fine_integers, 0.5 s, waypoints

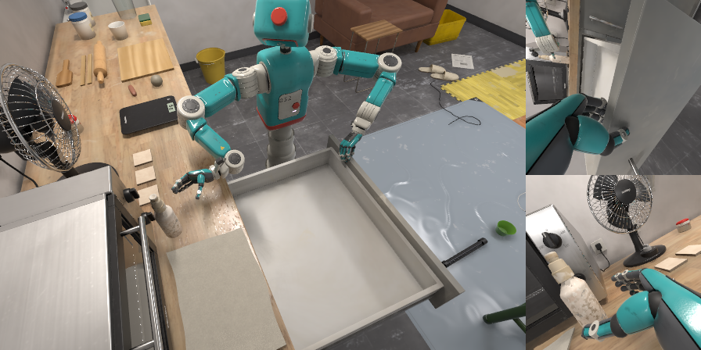R 357 -440 987, 74 -67 -10, -66 -74 9, 60, tips 10 -4 82, 14 66 83, 3 65 83, -8 66 80, -18 65 70. L 329 111 851, 41 -1 -91, 1 100 -1, 18, tips 10 -21 81, 14 -49 84, 1 -49 84, -9 -49 81, -19 -45 72. Camera 856 -379 1588, -60 19 -77, 37 93 -6
35685,-43967,98726,18894,-6346,16578,6013,996,-437,8180,1415,6612,8286,313,6521,8277,-840,6625,8043,-1814,6477,6966,32853,11066,85121,81,27185,-101,1811,1037,-2093,8071,1380,-4893,8381,85,-4896,8357,-859,-4892,8075,-1879,-4493,7182

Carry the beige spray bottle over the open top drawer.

35588,-44151,98652,18896,-6372,16572,6010,1001,-439,8182,1409,6607,8288,314,6541,8275,-836,6646,8039,-1838,6617,6888,30690,10974,92425,1491,27757,24,5501,1037,107,8170,1348,-6383,8229,264,-6354,8207,-874,-6407,7997,-1800,-6382,7051
